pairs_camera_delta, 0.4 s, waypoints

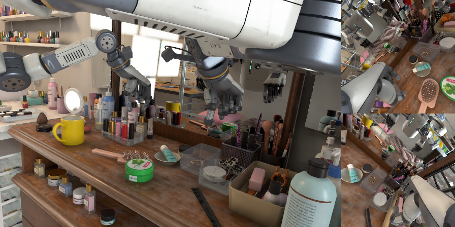R 116 25 574, 1 97 24, 58 -20 79, 28, tips 16 17 107, 16 77 108, 6 44 74, -10 40 66, -21 39 60. L -108 -19 746, -10 97 23, -81 6 -59, 21, tips 15 -22 124, 16 -72 125, 6 -44 74, -10 -40 66, -21 -39 59. Camera 325, 8 -97 -22

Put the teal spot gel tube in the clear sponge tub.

R: position x=+20 y=-7 z=-62 rotation rx=-0.6 ry=-0.2 rz=+4.8 thumb thumb_x=+0 thumb_y=+0 thumb_z=+0 index index_x=+0 index_y=-1 index_z=+0 middle middle_x=+0 middle_y=+0 middle_z=+0 little little_x=+0 little_y=+0 little_z=+0 | L: position x=+73 y=+55 z=+4 rotation rx=+0.0 ry=+9.5 rz=+2.4 grip=+6 thumb thumb_x=+0 thumb_y=+4 thumb_z=+0 index index_x=+0 index_y=-4 index_z=+0 middle middle_x=+0 middle_y=+0 middle_z=+1 ring ring_x=+0 ring_y=+0 ring_z=+0 little little_x=+0 little_y=+0 little_z=+0
